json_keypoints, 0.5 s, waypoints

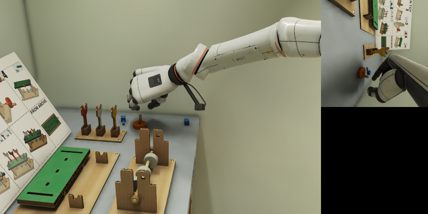R 671 -365 63, 38 -62 -68, 85 52 0, 12, tips 21 43 177, 22 89 178, 9 62 105, -14 57 94, -30 55 85. Base. Camera 301 630 534, 27 -87 -41, -96 -29 -1
{"arm": {"points": [625.2, -289.9, 145.4, 657.2, -373.0, 63.4, 684.5, -356.5, 63.4], "thumb": [21.4, 42.7, 176.7], "index": [22.0, 89.5, 178.3], "middle": [9.1, 62.3, 105.3], "ring": [-14.1, 57.2, 94.2], "little": [-30.0, 55.3, 84.9]}, "base": [0.0, 0.0, 0.000]}

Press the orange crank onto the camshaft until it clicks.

{"arm": {"points": [628.6, -274.3, 131.4, 664.0, -355.9, 49.4, 690.4, -338.3, 49.4], "thumb": [21.4, 42.9, 176.7], "index": [21.8, 89.6, 178.3], "middle": [9.1, 62.3, 105.4], "ring": [-14.8, 57.4, 93.7], "little": [-30.4, 55.3, 84.1]}, "base": [-0.1, 0.0, 0.000]}
